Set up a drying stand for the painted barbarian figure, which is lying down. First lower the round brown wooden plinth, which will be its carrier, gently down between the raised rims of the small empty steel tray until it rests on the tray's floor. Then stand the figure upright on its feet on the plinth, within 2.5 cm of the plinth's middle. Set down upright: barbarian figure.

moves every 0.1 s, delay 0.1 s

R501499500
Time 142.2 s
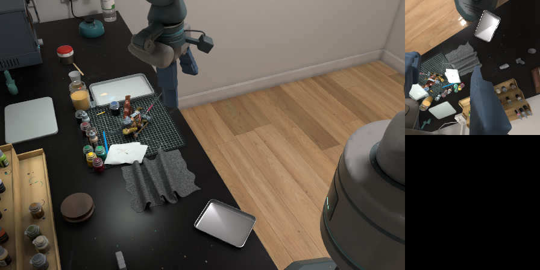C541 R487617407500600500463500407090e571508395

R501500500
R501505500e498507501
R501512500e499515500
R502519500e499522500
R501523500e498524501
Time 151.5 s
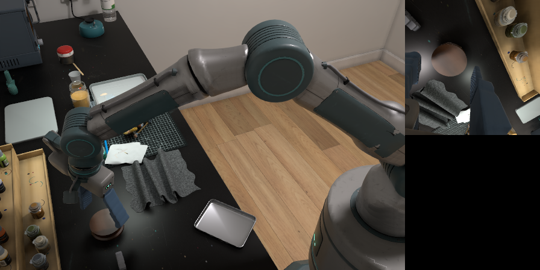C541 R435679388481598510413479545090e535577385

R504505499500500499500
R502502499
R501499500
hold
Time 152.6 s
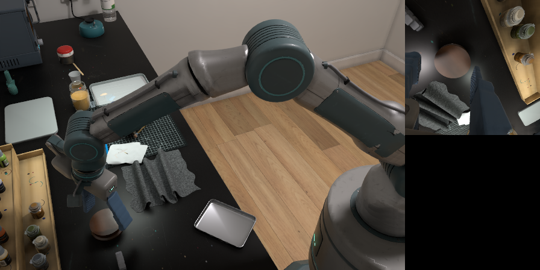C541 R436681388482598510413480545090e535577385

hold
R501499501
R501500501
R501502501
R501503500
R501504500
R501504500500500501500
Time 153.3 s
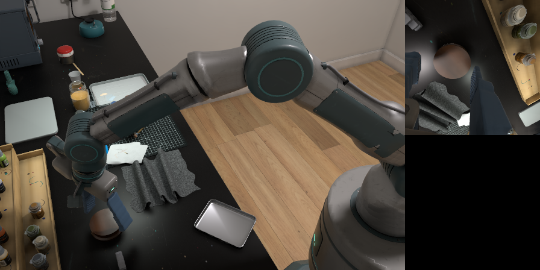C541 R436682388482598510413480545090e534578385

R502504500
R502504500
R501505500
R500506500
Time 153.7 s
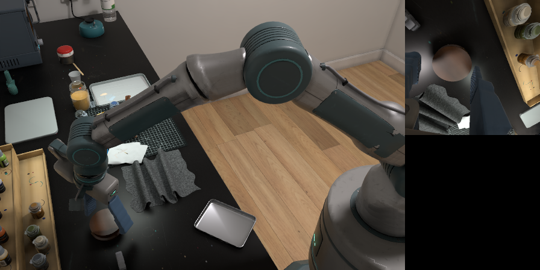C541 R436684387481598510413479545090e534579385

R500505501
R500504501
R501504501
R501504500
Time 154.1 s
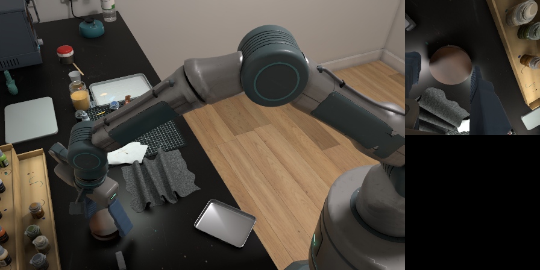C541 R436687388481598510413479545090e533580385

hold
R501501500
hold
hold
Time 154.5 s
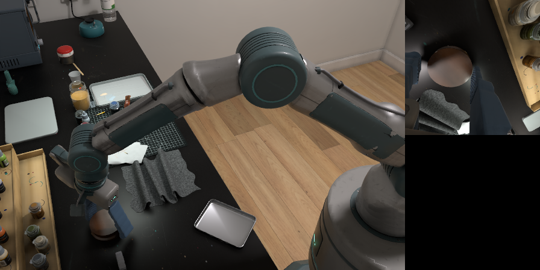C541 R436688387482598510413479545090e532581384

hold
R502498501500500500489
hold
hold
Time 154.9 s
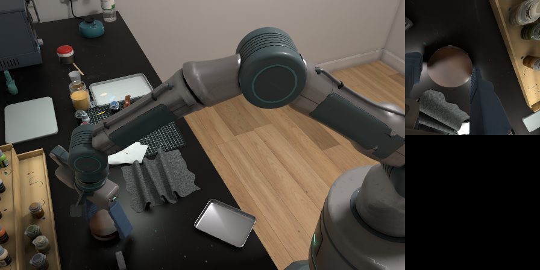C541 R436688388482598510413479545079e532580384

hold
R501499500500500501489
hold
hold
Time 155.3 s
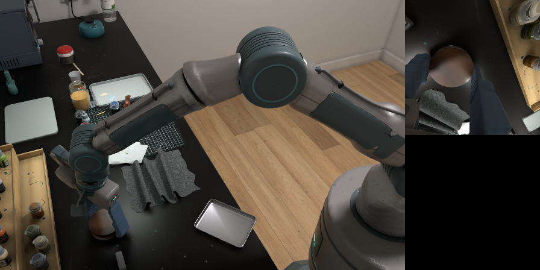C541 R436688387481598510413479545077e533580384

R500499501500500500500
hold
hold
hold
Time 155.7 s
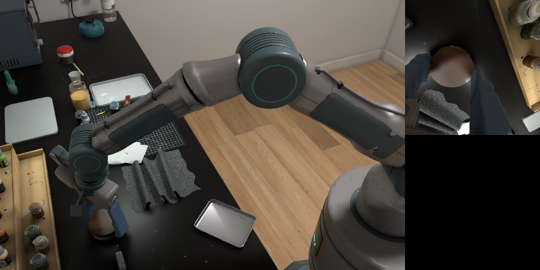C541 R436688388482598510413479545077e532581385

R501494500
R501489500
R501483500
R502479500
R506476500
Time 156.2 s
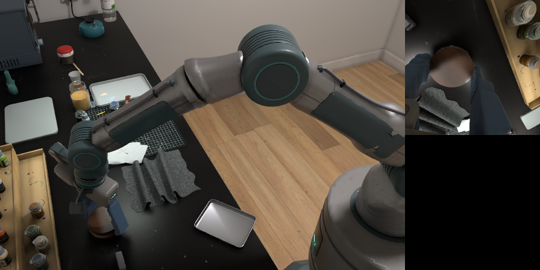C541 R436685387481598510413479544077e534578385

R510475500
R516479501
R519482501
R524487502
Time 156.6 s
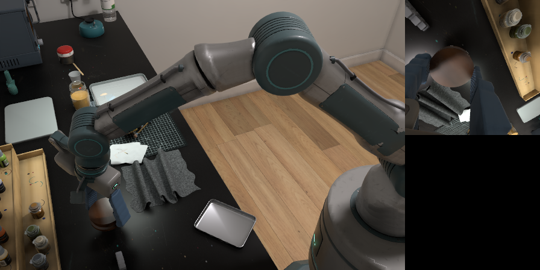C541 R440676387481598510413478544077e540571385

R527491502
R530495502
R533497502
R535498501
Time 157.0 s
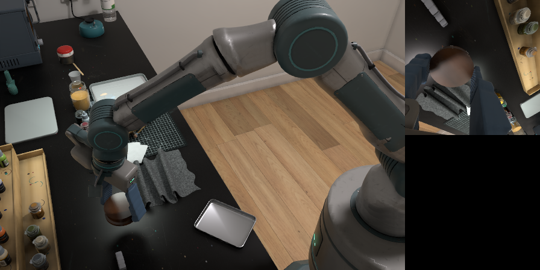C541 R451673388481598510413478544077e548563385

R535498501
R534497501499501499500
R534497501
R535498501
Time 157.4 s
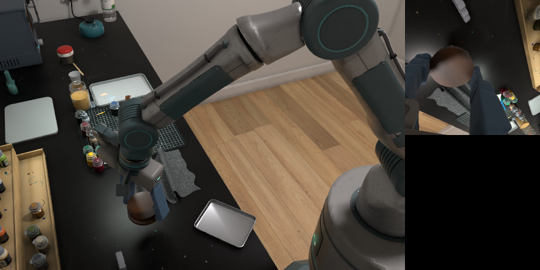C541 R464673388481598509413479545077e557556385

R536499501
R535499503
R534499504
R534499503
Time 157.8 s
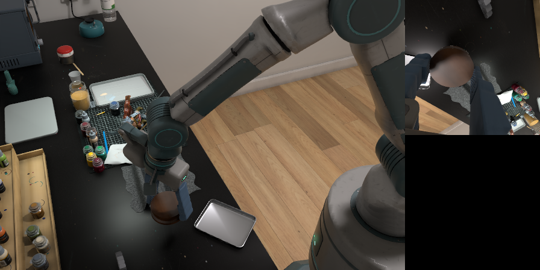C541 R478673389481598509413479545077e566550386

R535499501
R535498500
R535498501
R533500501
